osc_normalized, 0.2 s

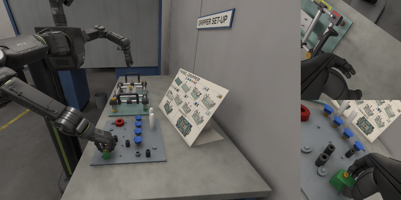R 267 -539 33, 0 0 -100, 99 10 0, 20, tips 13 23 104, 20 56 105, 5 55 106, -8 34 55, -18 33 49. L 451 346 203, 29 66 -69, 9 70 71, 32, tips 12 -17 104, 20 -61 106, 5 -62 105, -8 -34 55, -18 -33 50. Base. Camera 357 -1027 477, 19 88 -43, 98 -21 -1

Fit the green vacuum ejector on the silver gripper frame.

[0.003, 0.017, 0.132, 0.002, 0.001, 0.055, 0.90, 0.004, 0.025, -0.013, -0.001, -0.020, -0.010, 0.001, -0.012, -0.009, 0.000, 0.000, -0.008, 0.006, 0.000, -0.006, 0.000, 0.000, 0.000, 0.000, 0.000, 0.000, 0.20, 0.000, 0.000, 0.000, 0.000, 0.000, 0.000, 0.000, 0.000, 0.000, 0.000, 0.000, 0.000, 0.000, 0.000, 0.000, 0.000, 0.000, 0.000]
